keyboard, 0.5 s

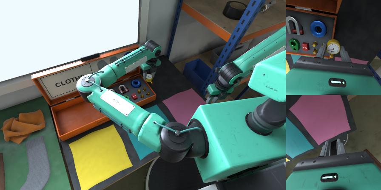R 405 674 478, 0 100 0, 98 0 19, 27. L 81 721 684, 0 100 1, 88 0 47, 47. Base. Camera 842, 5 80 60, 100 -6 0

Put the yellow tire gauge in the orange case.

L> a73 f1 s62 x7
